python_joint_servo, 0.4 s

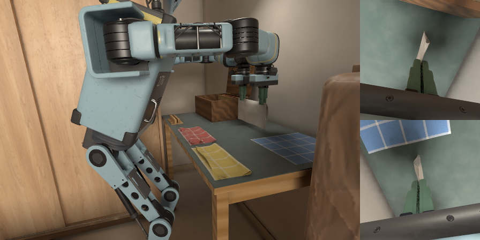R joints 115 -8 -96 59 -87 85 -44, 534 91 923, 0 0 -100, -94 -34 0, 2. L joints 119 50 -99 109 90 -83 -11, 478 243 923, 0 0 -100, 94 35 0, 2. Torso joints 424. Base. Camera 270 -787 1073, -12 96 -24, 99 11 -6
right.servo_j([2.007, -0.134, -1.670, 1.031, -1.520, 1.488, -0.760])
right.gripper.move(0.002)
left.servo_j([2.069, 0.875, -1.734, 1.904, 1.576, -1.449, -0.191])
left.gripper.move(0.002)
torso.move(0.424)
base.move(0.000, 0.000, 0.000)

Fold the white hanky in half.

right.servo_j([2.006, -0.058, -1.679, 1.224, -1.534, 1.471, -0.642])
right.gripper.move(0.000)
left.servo_j([2.055, 0.897, -1.735, 2.010, 1.549, -1.443, -0.105])
left.gripper.move(0.000)
